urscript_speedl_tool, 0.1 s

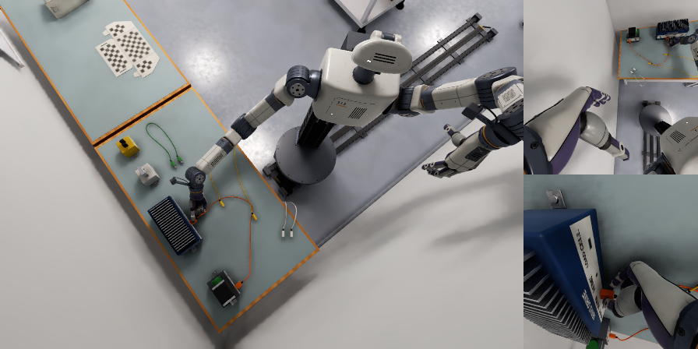R -254 1408 126, -3 11 -99, 1 99 11, 4, tips 14 34 124, 15 61 126, 7 46 62, -10 43 56, -22 42 51. L 515 729 259, 0 87 49, 31 -46 83, 96, tips 15 12 123, 21 -106 124, 4 -106 125, -13 -107 122, -28 -104 102. Base. Camera 1450, 5 97 24, 100 -5 0

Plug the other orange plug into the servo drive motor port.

speedl(in_tool([-0.025, 0.005, -0.055, 0.00, 0.00, 0.00]), a=5) # right
rq_move(221) # right
set_thumb([-0.002, -0.038, 0.001]) # right
set_index([-0.011, 0.038, -0.008]) # right
set_middle([0.000, -0.001, 0.020]) # right
set_ring([0.001, -0.012, 0.019]) # right
set_little([-0.005, -0.010, 0.004]) # right
speedl(in_tool([0.000, 0.000, 0.000, 0.00, 0.00, 0.00]), a=5) # left
rq_move(0) # left
set_thumb([0.000, 0.000, 0.000]) # left
set_index([0.000, 0.000, 0.000]) # left
set_middle([0.000, 0.000, 0.000]) # left
set_ring([0.000, 0.000, 0.000]) # left
set_little([0.000, 0.000, 0.000]) # left
set_base([0.000, 0.000, 0.00])
